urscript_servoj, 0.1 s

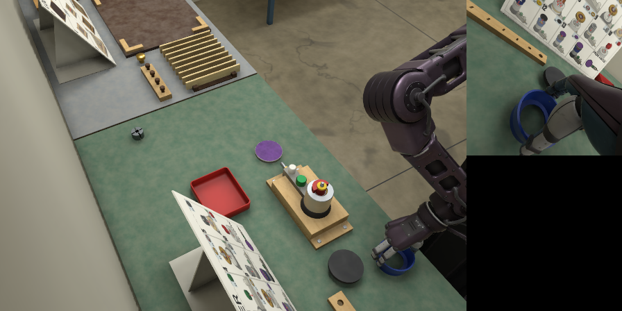R joints 88 1 -141 119 37 -80 157, 370 0 35, 0 3 -100, 97 -25 -1, 73, tips 12 -6 104, 19 80 106, 5 78 105, -9 36 46, -18 35 42. Torso joints 798. Base. Camera 873 152 861, -31 -54 -78, -87 50 0
servoj([1.5411, 0.0094, -2.4581, 2.0787, 0.6443, -1.3999, 2.7336])
rq_move(24)
set_thumb([0.012, -0.006, 0.104])
set_index([0.019, 0.080, 0.106])
set_middle([0.005, 0.078, 0.105])
set_ring([-0.009, 0.036, 0.046])
set_little([-0.018, 0.035, 0.042])
set_torso([0.798])
set_base([0.000, 0.000, 0.0000])

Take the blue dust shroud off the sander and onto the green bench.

servoj([1.5316, 0.0105, -2.4623, 2.0729, 0.6346, -1.3988, 2.7334])
rq_move(71)
set_thumb([0.013, 0.025, 0.107])
set_index([0.019, 0.069, 0.108])
set_middle([0.005, 0.059, 0.102])
set_base([0.000, 0.000, -0.0001])
